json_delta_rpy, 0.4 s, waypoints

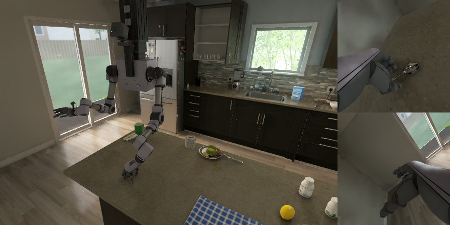R 498 -437 324, 78 -59 -20, -60 -80 0, 96, tips 15 -12 123, 26 105 124, 5 106 126, -16 106 122, -40 102 103. L 548 262 21, -3 -3 -100, -63 78 0, 42, tips 15 -18 125, 23 -75 125, 5 -75 126, -11 -40 66, -27 -38 60. Base. Camera 1327 873 852, -85 -37 -37, -40 92 0

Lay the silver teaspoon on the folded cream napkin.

{"right": {"position": {"x": -0.1, "y": 0.0, "z": 0.0}, "thumb": {"thumb_x": 0.1, "thumb_y": 0.0, "thumb_z": 0.1}, "index": {"index_x": -0.2, "index_y": 0.1, "index_z": 0.7}, "middle": {"middle_x": 0.0, "middle_y": -0.7, "middle_z": -0.1}, "ring": {"ring_x": 0.2, "ring_y": -0.5, "ring_z": -0.1}, "little": {"little_x": 0.3, "little_y": 0.2, "little_z": 0.0}}, "left": {"position": {"x": -14.8, "y": -12.8, "z": 13.9}, "thumb": {"thumb_x": 0.1, "thumb_y": -0.1, "thumb_z": 0.0}, "index": {"index_x": 0.2, "index_y": -0.1, "index_z": 0.0}, "middle": {"middle_x": 0.0, "middle_y": -0.2, "middle_z": 0.0}, "ring": {"ring_x": -0.2, "ring_y": -0.1, "ring_z": -0.4}, "little": {"little_x": -0.2, "little_y": 0.3, "little_z": -0.7}}}
